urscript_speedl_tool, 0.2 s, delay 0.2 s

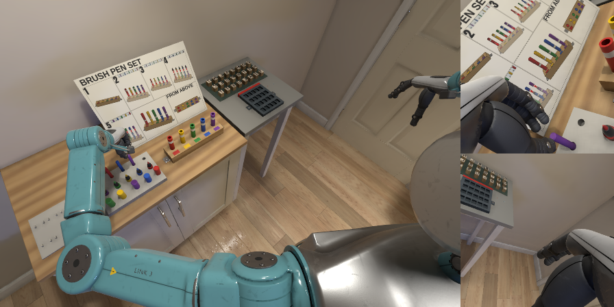R 557 440 492, 0 100 0, -10 0 99, 96, tips 15 -12 123, 21 106 124, 4 106 125. L -324 634 428, 0 100 0, 18 0 -98, 19, tips 15 -30 124, 24 -64 126, 7 -64 125. Base. Camera 742, 5 82 56, 100 -6 0

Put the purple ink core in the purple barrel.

speedl(in_tool([0.000, 0.000, 0.000, 0.00, 0.00, 0.00]), a=5) # right
rq_move(0) # right
set_thumb([0.000, 0.000, 0.000]) # right
set_index([0.000, 0.000, 0.000]) # right
set_middle([0.000, 0.000, 0.000]) # right
speedl(in_tool([0.003, 0.000, 0.029, -0.04, 0.02, -0.04]), a=5) # left
rq_move(206) # left
set_thumb([0.000, 0.000, 0.000]) # left
set_index([0.000, 0.000, 0.000]) # left
set_middle([0.000, 0.000, 0.000]) # left
set_base([0.000, 0.000, 0.00])
